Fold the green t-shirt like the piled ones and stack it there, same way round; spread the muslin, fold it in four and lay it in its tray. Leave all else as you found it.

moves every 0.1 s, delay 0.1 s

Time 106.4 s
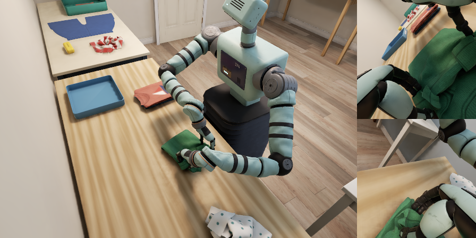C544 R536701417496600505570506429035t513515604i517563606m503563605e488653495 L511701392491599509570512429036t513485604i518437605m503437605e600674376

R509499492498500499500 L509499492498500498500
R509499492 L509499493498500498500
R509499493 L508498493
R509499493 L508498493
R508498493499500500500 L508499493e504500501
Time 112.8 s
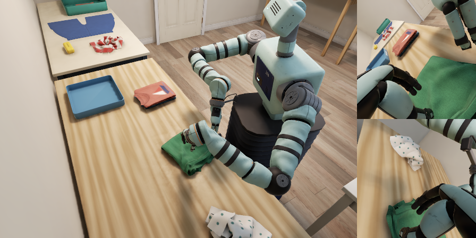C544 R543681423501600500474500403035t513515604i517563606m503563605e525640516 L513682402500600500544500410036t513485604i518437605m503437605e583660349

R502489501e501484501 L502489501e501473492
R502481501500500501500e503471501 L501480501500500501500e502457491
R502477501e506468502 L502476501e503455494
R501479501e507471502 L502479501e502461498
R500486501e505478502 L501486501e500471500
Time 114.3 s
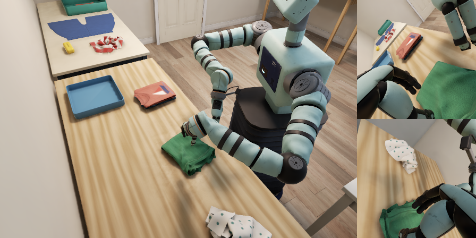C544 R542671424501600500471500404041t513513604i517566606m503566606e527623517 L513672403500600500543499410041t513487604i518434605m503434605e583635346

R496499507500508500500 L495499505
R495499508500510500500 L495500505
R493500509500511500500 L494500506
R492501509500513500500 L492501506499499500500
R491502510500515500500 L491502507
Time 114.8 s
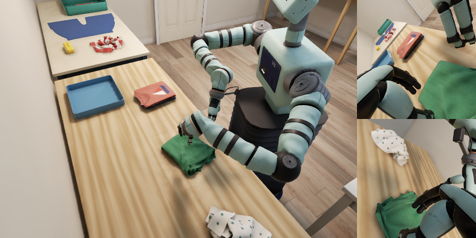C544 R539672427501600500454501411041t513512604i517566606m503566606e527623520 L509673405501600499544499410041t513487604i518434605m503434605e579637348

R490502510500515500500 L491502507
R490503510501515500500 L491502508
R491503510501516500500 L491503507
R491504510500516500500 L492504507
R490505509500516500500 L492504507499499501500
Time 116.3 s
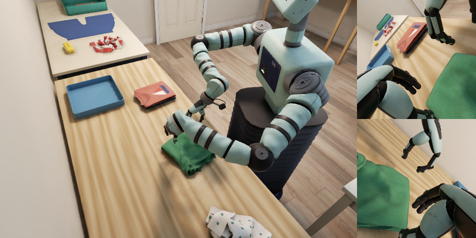C544 R521683439504600500402503483041t513512604i517566606m503566606e528624515 L494683415502600498546497411041t513487604i518434605m503434605e566643361

R492507505500515500500 L495507508
R492509505500515500500 L495508508499500500500
R491510505500515499500 L495509507498499500500
R491510504500514499500 L495510506
R491510503500514499500 L496510506
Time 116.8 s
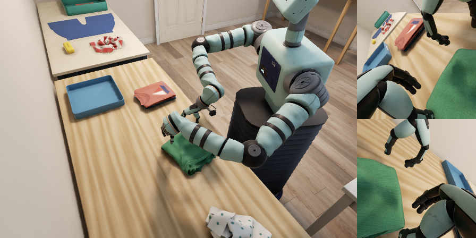C544 R515689441505600499401505512041t513512604i517566606m503566606e529626511 L491689418502600496546495411041t513487604i518434605m503434605e563646366

R493510503500512499500 L497509506499500500500
R494510503500511500500 L497509505
R495508502499510500500 L498507505
R496507502499508500500 L499506505499500500500
R497505502500506500500 L499505503
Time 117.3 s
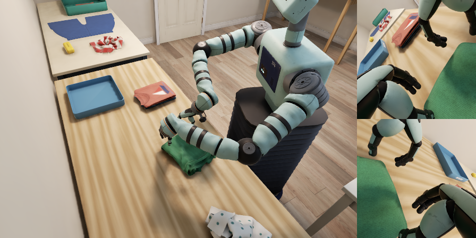C544 R511695442506600497406507534041t513512604i517566606m503566606e530629507 L488695420503600495546494411041t513487604i518434605m503434605e561648370

R498503501500504500500 L499503503
R498502501500503500500 L500501502
R499501501500502500500
L501499501
hold
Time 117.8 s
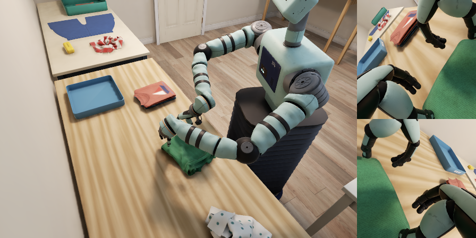C544 R510697442506600497409507540041t513512604i517566606m503566606e531630506 L488697421503600494546493411041t513487604i518434605m503434605e561649371

hold
hold
R501500501 L501500501
R501502501 L501502501
R500506502 L501506502
R500509502 L500508502
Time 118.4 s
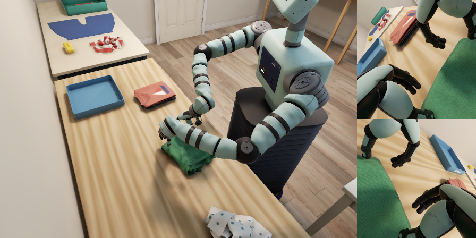C544 R509699442506600497408507540041t513512604i517566606m503566606e531631506 L488699421503600494546493411041t513487604i518434605m503434605e561649372

R500510502 L500509502
R500509501 L500510501
R501509501 L501509501
R500509502 L501508501
R500506502 L501507502
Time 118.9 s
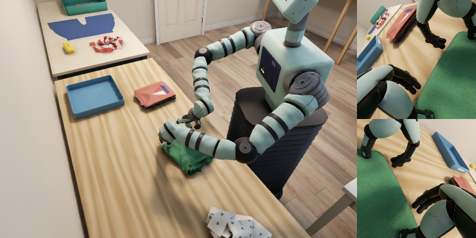C544 R509705442506600497409507540041t513512604i517566606m503566606e533635505 L487705421503600494546493411041t513487604i518434605m503434605e561652374

R500504502 L500504502
L500501501499500500500
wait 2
R501499501
Rt500501500
R501500501 L501500501
R501501501
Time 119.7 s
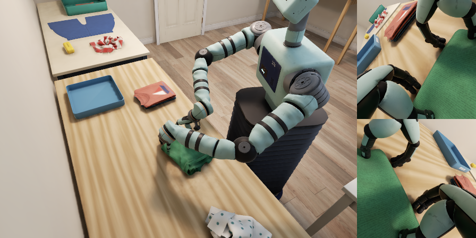C544 R509706442506600497409507540041t513512604i517566606m503566606e533636505 L487706421503600493546492411041t513488604i518434605m503434605e561653375

R501502501
L501500500t499500500
R501501501
L501500501
Rt499501501
Lt500500501
hold
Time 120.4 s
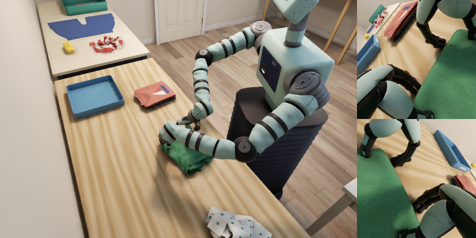C544 R509707442507600497409507540041t513512605i517566606m503566606e533636505 L487706421503600493546492411042t512488605i518434605m503434605e561653375

Rt499501500
L501501500
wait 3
Rt498501499 Lt500500499
Rt499503500i500498500m500497500 Lt500498499i500502500m500503500
Rt500505500i500495500m500494500 Lt500495500i500505500m500505500
R501501501t500505500i500495500 L501500501t500495500m500505500
Rt500505500i500494500m500494500 Li500505500m500505500
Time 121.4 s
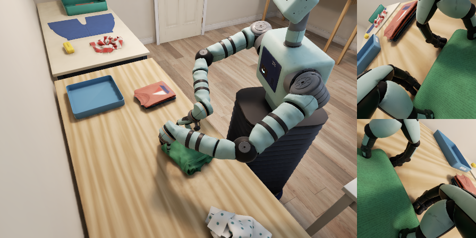C544 R509707442507600497409507540036t513513605i517562606m503561606e533636505 L487706421503600493546492412036t513486605i518438605m503438605e561653375

Rt500505500i501494500m500494500 Lt500495500i500504500m500505500
Rt500505500i501494500m500494500 Li500504500m500505500
Rt500506500i500494500m500494500 Lt500495500i500504500m500505500
Rt500501500i500494500m500494500 Lt500494500i500504500m500506500
Ri500494499m500494499 Lt500494500i500505500m500506500
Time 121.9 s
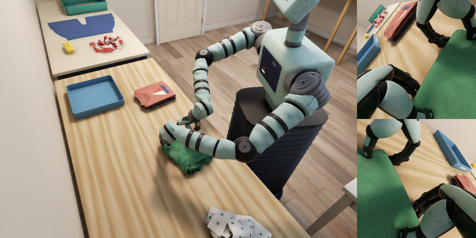C544 R509707442507600497408507540027t513514605i518554606m503552606e533636505 L487706421503600493546492412027t512484605i518443605m503445606e561653375

Ri500493499m500493499 L500501501t500493500i500505500m500506500
Ri500494500m500494500 Lt500498499i500505500m500506499
R501502501i500495500m500495500 Li500505500m500506499
Ri500494500m501494500 Li500506500m500506500
Ri500493499m501494499 Li500506500m500505500
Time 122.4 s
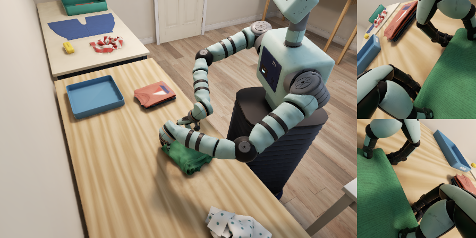C544 R509707442507600497409507540021t513512605i518547606m503544606e533636505 L487706421503600493546492411021t512485605i518450606m503453606e561653375

R501501501i500493499m500494500 Li500507500m500506500
Ri499493498m500495499 Li500507499m500507499
Rt499507499i499496499m500499499 Li500508498m500507499
Rt501522496i498489496m501495497 Li500508498
Rt503537488i498480490m501490494 L501501500t501483497i499510496m501505497
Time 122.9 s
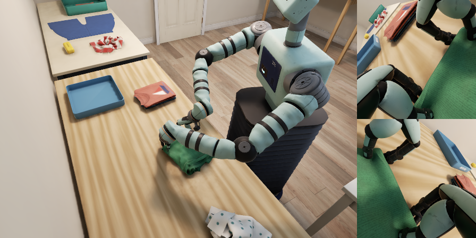C544 R509707442507600497409507540012t513515605i517541605m504539605e533636505 L487706422503600493546492411014t512485604i518458605m503460606e561653375

Rt505546478i497473482m501486490 Lt503466489i497519490m502510493
Rt505542478i497474482m501486491 Lt506455479i496526483m502514490
Lm502514491
Rt505541478 Lt506459479i496524484
Rt505542478i496474482 Lt506459478i496525483
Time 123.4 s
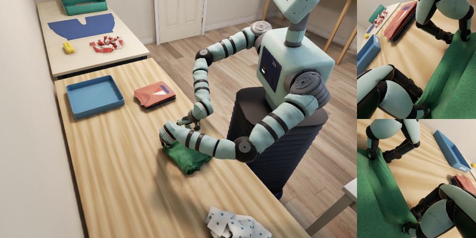C544 R509707442506600497409507540003t513522604i517538604m504538605e533636505 L487706421503600493546492412003t513478604i518462604m503463604e561653375

Lt506458478
Li495526482
Rt505543477 Lt506457477
hold
Lt506456477
hold
hold
Lt506456476
R501501501
hold
R501502501
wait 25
R501500501 L501501500
R502498500 L501500499
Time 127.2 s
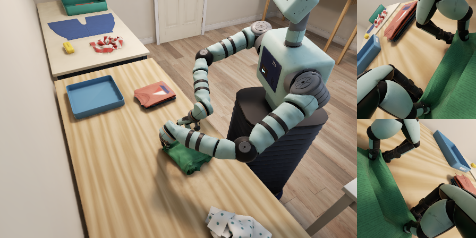C544 R509706442506600497409507540002t512523604i518538604m504538605e533636505 L487706421503600493546492412003t513478604i518462604m503462605e561653375

R504495498 L502497498
R505492497 L504493497
R505488497 L505489496
R506485496t507542476 L506485495
R507482495 L507481494501501501500
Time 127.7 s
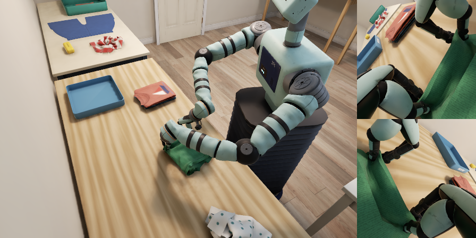C544 R511702440506600497408507540001t512524604i518538604m504538605e532633504 L489702419503600493546493412002t513477604i518462604m503462605e563651371

R508479494 L508479494
R508477494501500501500 L508476494501500500500
R508476495 L507474494
R507474495 L506473494501500501500
R505473496501500501500 L505473496
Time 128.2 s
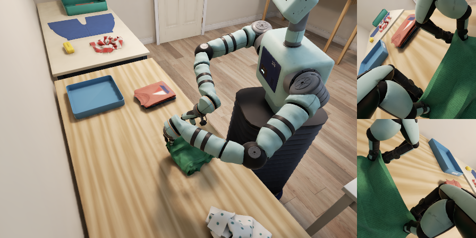C544 R514690437505600498408506540001t512524604i518538604m504538605e532625501 L493690416501600495546495411002t513477604i518462604m503462605e566646364

R504474498 L504473498501500500500
R504474500 L502472498501500500500
R502473501501500501500 L501471499501499501500
R500471502502499501500 L502471500501499501500
R500470503501497501500 L502470500501497501500
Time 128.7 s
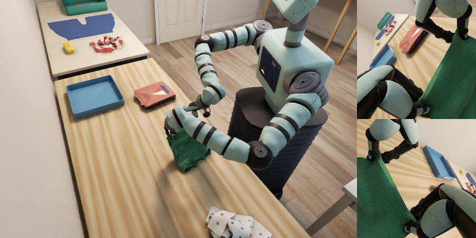C544 R515675436503600500408503539001t512524604i518538604m504538605e531614500 L494676415500600497547497412002t513477604i518462604m503462605e566639360

R499470504501496501500 L501468500501496501500
R498470505502495501500e498487507 L502469501502495501500
R498471506502494501500 L502470501502494502500
R497473506501493502500 L502471500501493502500
R497475506501492502500 L502473501501493502500
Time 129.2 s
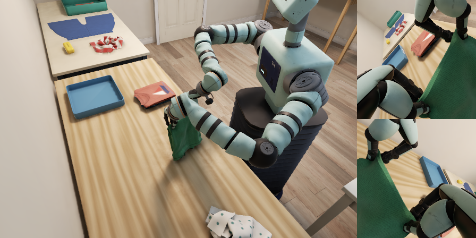C544 R513660438500600503404499529001t512524604i518538604m504538605e530605504 L494660415497600499556501417002t512477604i518462604m503462605e566632356

R497478507501492501500 L502477501501492501500
R496482507501493501500 L502480501501492501500
R495485508501493502500 L502483502501492501500
R495486509501492501500 L502485503501492501500
R493486511501491501500 L501486505501491502500
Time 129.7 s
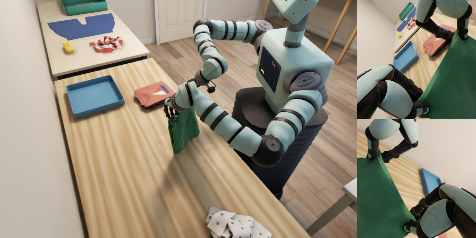C544 R510651442497600504401497515001t512524604i518538604m504538605e529602511 L495651415495600500568503427002t512477604i518462604m503462605e567626354

R492488512501490501500 L500487507501491502500
R491488514500490502500 L500487509501490501500
R490488515500489502500e496514523 L500487510501489501500
R489489517501489501500 L499489511500489501500
R488490518501488501500 L499489512500488501500
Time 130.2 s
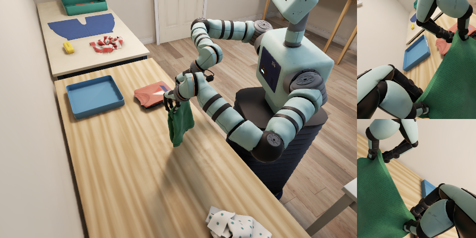C544 R504645449494600505400494495001t513524604i518538604m504538605e526606523 L494645420493600500581506442002t511477604i518462604m503461605e565622355

R487490518500487501500 L499489514500488501500i495526482
R486491519500487501500 L499490515500487502500
R485493520500487501500 L499492516500486502500
R484494520500486501500 L498492517500487501500
R485494520500487502500 L498493517500487501500
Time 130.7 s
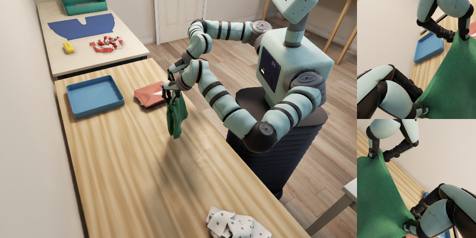C544 R495641458491600503405493470001t514525604i518539604m504537605e527613538 L492641428491600498593508464003t510477604i518462604m503461606e559617361

R486495518500488501500 L499495517500488501500
R488497515500489501500 L500497515500490501500
R489498513499491501500 L499497512500491501500
R491498510499492500500 L500498509500492500500
R494498508500494500500 L500498507500494500500
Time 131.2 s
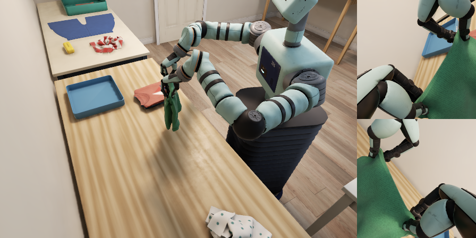C544 R488640466489599501413491452000t514525604i518539604m504537605e529618547 L491640435490599497598509483002t509477604i518462604m503461606e554613368

R496499505500496500500 L501498505500496500500
R498499503 L501498503
R500498502500499500500
L501499499500500500500
L502499499
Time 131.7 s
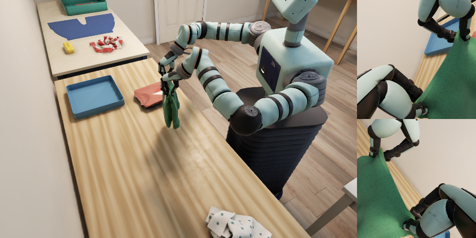C544 R486640467489599501415491448000t514525604i518539604m504537605e529619549 L491639437490599496599509487002t509477604i518462604m503461606e552612370

hold
hold
hold
hold
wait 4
B500496502
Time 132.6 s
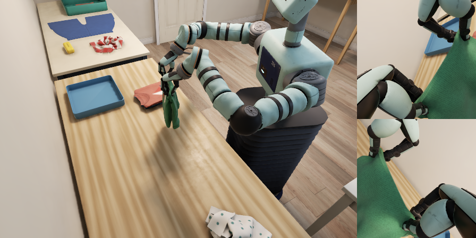C544 R486640467489599501415491448000t514525604i518539604m504537605e529619549 L491639437490599496599509487002t509477604i518462604m503461606e552612370

B501489505
B502482509
B504474514
B505465518
R500500503 B505458521
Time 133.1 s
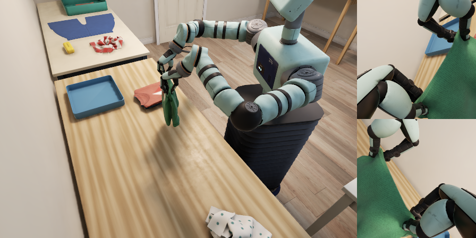C544 R483639472489599501417491444000t514525604i518539604m504537605e523619556 L489639442490599496599509491002t509477604i518462604m503461606e553612379

B506452524
B507447526
L501499500 B508442529
B509438532
B509435533
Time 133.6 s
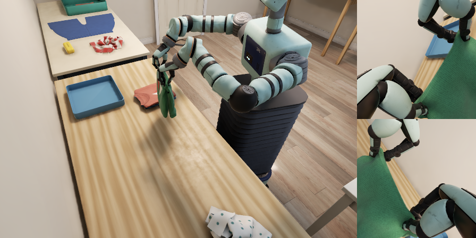C544 R476640487489599499424491436000t515525604i518539604m504537605e506619574 L485639458491599495600509502002t508477604i518463604m503461606e555612401

B510432534
B510431534
B510431535
B510432534
B509434533
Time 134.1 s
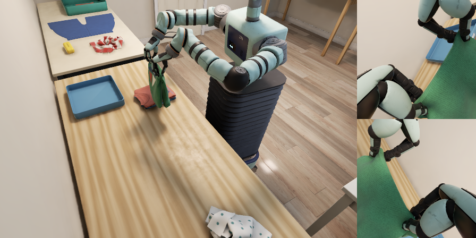C544 R463640504489599498433491427000t515525604i518539604m504537605e482619594 L476639476492599494598509515002t508477604i518463604m503461606e554612429

B509437532
B509440530
B508444528
B506450525
B505457522
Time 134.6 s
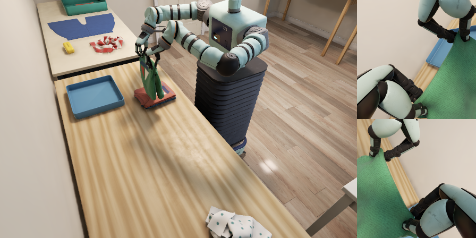C544 R451640517490599496441491419000t515525604i518539604m504537604e460619608 L467640491493599493596509526002t507476604i518463604m503461606e550612452

B505464519
B504470515
B503478511
B502486507
hold
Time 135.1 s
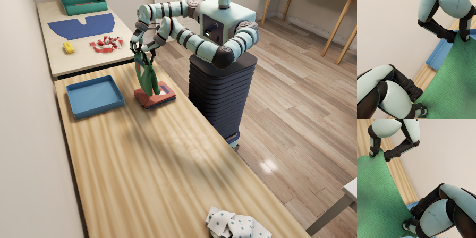C544 R445640522490599496446491416000t515525604i518539604m504537604e449619613 L462640497493599492595509531002t507476604i518463604m503461606e547612463

hold
hold
hold
hold
hold
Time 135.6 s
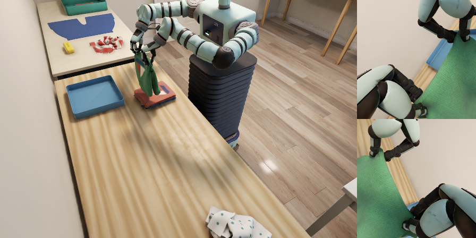C544 R446640521490599496446491416000t515525604i518539604m504537604e449619614 L463640496493599492595509531002t507476604i518463604m503461606e547612463

L500498502500500500500
hold
hold
hold
hold
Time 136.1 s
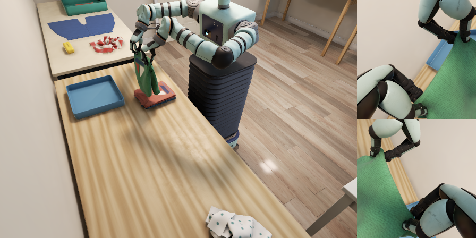C544 R445640522490599496446491416000t515525604i518539604m504537604e449619614 L462639497493599492595509531002t507476604i518463604m503460606e547612463

hold
hold
hold
hold
hold
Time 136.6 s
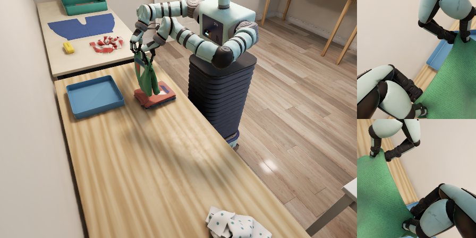C544 R445640522490599496446491416000t515525604i518539604m504537604e449619614 L462639497493599492595509531002t507476604i518463604m503460606e547612463

hold
hold
hold
hold
R500498500 L501499499
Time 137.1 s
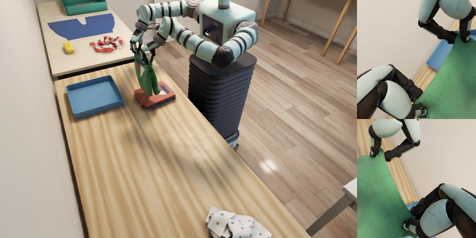C544 R445640522490599496446491416000t515525604i518539604m504537604e449619614 L462639497493599492595509531002t507476604i518463604m503460606e547612463

R499498499 L499499499
R496499498 L496500498
R493499497499500501500 L493500496499501501500
R491499496 L490499495
R489499495499501501500 L489499495
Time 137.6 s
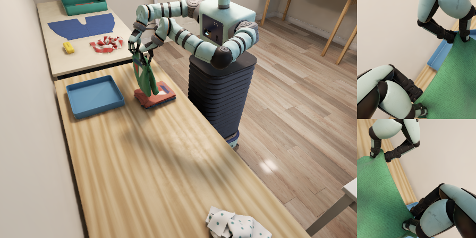C544 R442640520489599495446490416000t515525604i518539604m504537604e449619613 L459640495492599492595510531002t507477604i518463604m503460606e545613464

R486500494 L487500493499501501500
R486501494499501502500 L485501492499501502500
R486501494 L486501493499501502500
R487501494499501501500 L487501493499501502500
R489501494499501502500 L489502493499501502500
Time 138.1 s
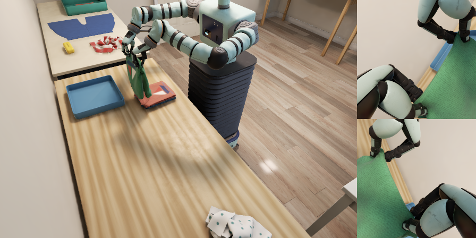C544 R434641516487599494445488417000t515525604i518539604m504537604e450621610 L450641491490599490595513530002t507476604i518463604m503460606e541615467

R490503494499500502500 L491503494
R491505494499500501500 L491505494499500502500
R491508495499500501500 L492508494
R493511496499500501500 L493511494499501501500
R494513496499500502500 L494513495499501501500
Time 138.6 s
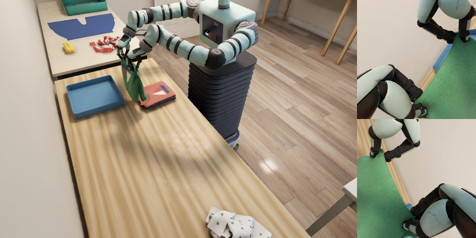C544 R428645513485599493445486418000t515525604i518539604m504537604e451623608 L445645488488599489595515529002t507476604i518463604m503460606e539618468

R495513497499501502500 L496513496499500502500
R498513499498501501500 L499512498499500502500
R503511501498500501500 L503511500499501502500
R507509503 L507510503
R511508506499500502500 L512508506499500502500
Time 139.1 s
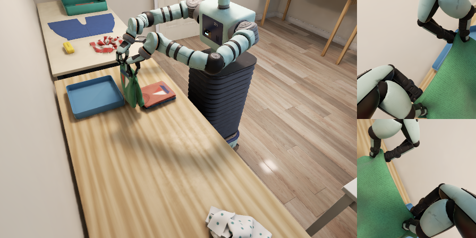C544 R427652512482598491445482418000t515525604i518539604m504537604e451628609 L444652487485598487594518528002t507476604i518463604m503460606e540623468

R515508509499500502500 L515508508499500502500
R517508510499500501500 L517508509499500502500
R518508510499500501500 L518508509499500501500
R517509510499500502500 L517508509499501501500
R516509510499500502500 L516510509499501502500
